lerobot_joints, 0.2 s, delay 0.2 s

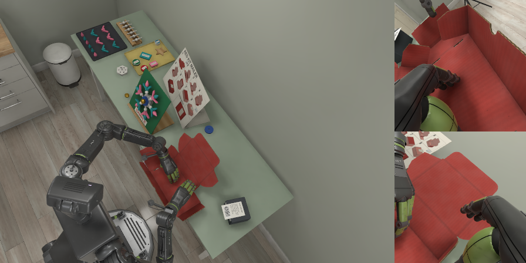R joints 24 27 -28 135 16 -73 26, 468 -84 978, 47 20 -86, 79 34 51, 96, tips 15 -12 123, 21 106 124, 4 106 126, -13 107 122, -28 105 102. L joints 69 38 -77 91 101 -61 -48, 469 76 866, 1 -2 -100, 2 100 -2, 96, tips 15 12 123, 21 -105 125, 4 -106 125, -12 -107 122, -28 -103 103. Torso joints 397. Base. Camera 171 -390 2444, 34 33 -88, 82 -57 10
{"right_j1.pos": 23.7, "right_j2.pos": 26.7, "right_j3.pos": -28.3, "right_j4.pos": 135.0, "right_j5.pos": 15.8, "right_j6.pos": -73.4, "right_j7.pos": 25.6, "right_grip.pos": 100, "right_thumb_x.pos": 15.4, "right_thumb_y.pos": -11.9, "right_thumb_z.pos": 123.1, "right_index_x.pos": 21.2, "right_index_y.pos": 105.6, "right_index_z.pos": 124.3, "right_middle_x.pos": 3.9, "right_middle_y.pos": 106.4, "right_middle_z.pos": 125.7, "right_ring_x.pos": -12.6, "right_ring_y.pos": 107.0, "right_ring_z.pos": 121.9, "right_little_x.pos": -28.2, "right_little_y.pos": 104.7, "right_little_z.pos": 102.0, "left_j1.pos": 69.1, "left_j2.pos": 38.0, "left_j3.pos": -77.3, "left_j4.pos": 90.8, "left_j5.pos": 100.6, "left_j6.pos": -61.3, "left_j7.pos": -47.6, "left_grip.pos": 100, "left_thumb_x.pos": 15.3, "left_thumb_y.pos": 12.2, "left_thumb_z.pos": 122.8, "left_index_x.pos": 21.1, "left_index_y.pos": -104.7, "left_index_z.pos": 124.6, "left_middle_x.pos": 4.1, "left_middle_y.pos": -106.2, "left_middle_z.pos": 125.3, "left_ring_x.pos": -12.3, "left_ring_y.pos": -106.9, "left_ring_z.pos": 121.8, "left_little_x.pos": -28.0, "left_little_y.pos": -103.0, "left_little_z.pos": 103.0, "t1.pos": 397.3, "forward.pos": 0.0, "left.pos": 0.0, "turn_left.pos": 0.0}

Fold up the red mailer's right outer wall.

{"right_j1.pos": 9.3, "right_j2.pos": 43.7, "right_j3.pos": -16.4, "right_j4.pos": 139.1, "right_j5.pos": 35.2, "right_j6.pos": -48.3, "right_j7.pos": 17.5, "right_grip.pos": 100, "right_thumb_x.pos": 15.5, "right_thumb_y.pos": -11.7, "right_thumb_z.pos": 123.6, "right_index_x.pos": 21.1, "right_index_y.pos": 104.9, "right_index_z.pos": 124.5, "right_middle_x.pos": 3.9, "right_middle_y.pos": 106.6, "right_middle_z.pos": 125.7, "right_ring_x.pos": -12.5, "right_ring_y.pos": 106.3, "right_ring_z.pos": 121.9, "right_little_x.pos": -28.1, "right_little_y.pos": 104.9, "right_little_z.pos": 102.2, "left_j1.pos": 69.3, "left_j2.pos": 37.3, "left_j3.pos": -78.6, "left_j4.pos": 90.1, "left_j5.pos": 99.0, "left_j6.pos": -62.0, "left_j7.pos": -46.5, "left_grip.pos": 100, "left_thumb_x.pos": 15.3, "left_thumb_y.pos": 11.2, "left_thumb_z.pos": 122.8, "left_index_x.pos": 21.3, "left_index_y.pos": -106.3, "left_index_z.pos": 124.3, "left_middle_x.pos": 3.0, "left_middle_y.pos": -99.4, "left_middle_z.pos": 127.4, "left_ring_x.pos": -12.2, "left_ring_y.pos": -106.3, "left_ring_z.pos": 121.8, "left_little_x.pos": -28.4, "left_little_y.pos": -104.1, "left_little_z.pos": 102.1, "t1.pos": 397.0, "forward.pos": 0.0, "left.pos": 0.0, "turn_left.pos": 0.0}
